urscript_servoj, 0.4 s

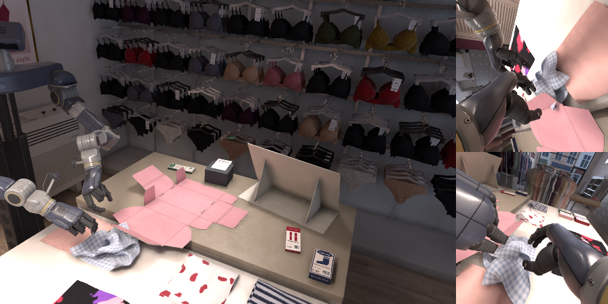R joints 50 74 -96 74 81 -24 25, 658 -188 90, 18 44 -88, 97 6 23, 37, tips 15 21 125, 24 73 125, 6 73 125, -10 40 66, -21 39 60. L joints -3 61 -53 65 33 -68 -38, 622 -77 113, 51 27 -82, -23 96 18, 41, tips 15 -19 124, 24 -75 125, 7 -75 126, -10 -40 66, -21 -39 60. Torso joints 610. Base. Camera 1460 -783 820, -40 82 -41, 88 46 7
servoj([0.8747, 1.2940, -1.6839, 1.2865, 1.4071, -0.4137, 0.4362]) # right
rq_move(156) # right
set_thumb([0.015, 0.021, 0.125]) # right
set_index([0.024, 0.073, 0.125]) # right
set_middle([0.006, 0.073, 0.125]) # right
set_ring([-0.010, 0.040, 0.066]) # right
set_little([-0.021, 0.039, 0.060]) # right
servoj([-0.0578, 1.0678, -0.9196, 1.1395, 0.5832, -1.1813, -0.6638]) # left
rq_move(145) # left
set_thumb([0.015, -0.019, 0.124]) # left
set_index([0.024, -0.075, 0.125]) # left
set_middle([0.007, -0.075, 0.126]) # left
set_ring([-0.010, -0.040, 0.066]) # left
set_little([-0.021, -0.039, 0.060]) # left
set_torso([0.610])
set_base([0.000, 0.000, 0.0000])

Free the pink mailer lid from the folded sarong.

servoj([0.8842, 1.2550, -1.5842, 1.2127, 1.6979, -0.5428, 0.1273]) # right
rq_move(155) # right
set_index([0.024, 0.072, 0.126]) # right
set_ring([-0.010, 0.040, 0.065]) # right
servoj([-0.1120, 1.0882, -0.9568, 1.0470, 0.6547, -1.1137, -0.8863]) # left
set_thumb([0.016, -0.018, 0.124]) # left
set_middle([0.007, -0.075, 0.125]) # left
